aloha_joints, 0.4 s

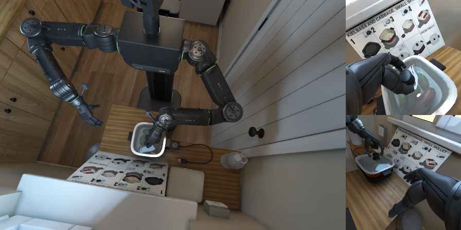R joints 102 91 -110 133 95 -42 22, 382 -227 195, -17 38 -91, 91 41 0, 81, tips 13 -10 103, 18 89 104, 3 89 105, -10 90 102, -24 88 86. L joints 72 43 -87 127 39 -68 89, 452 34 144, -4 -30 -95, -99 13 0, 49, tips 13 -9 104, 20 -69 106, 5 -70 105, -8 -34 53, -18 -33 48. Torso joints 760. Base. Camera 581 132 1007, -30 1 -95, -15 99 6
[1.255, 0.754, -1.519, 2.217, 0.687, -1.182, 1.550, 0.60, 0.013, -0.009, 0.104, 0.020, -0.069, 0.106, 0.005, -0.070, 0.105, -0.008, -0.034, 0.053, -0.018, -0.033, 0.048, 1.774, 1.589, -1.922, 2.325, 1.655, -0.724, 0.378, 1.00, 0.013, -0.010, 0.103, 0.018, 0.089, 0.104, 0.003, 0.089, 0.105, -0.010, 0.090, 0.102, -0.024, 0.088, 0.086, 0.760, 0.000, 0.000, 0.000]

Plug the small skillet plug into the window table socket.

[1.282, 0.823, -1.473, 2.239, 0.766, -1.152, 1.519, 0.60, 0.013, -0.008, 0.104, 0.020, -0.069, 0.106, 0.005, -0.071, 0.105, -0.008, -0.034, 0.055, -0.017, -0.033, 0.049, 1.774, 1.589, -1.922, 2.326, 1.654, -0.725, 0.380, 1.00, 0.013, -0.011, 0.103, 0.018, 0.089, 0.104, 0.003, 0.089, 0.105, -0.010, 0.090, 0.102, -0.023, 0.087, 0.086, 0.760, 0.000, 0.000, 0.000]
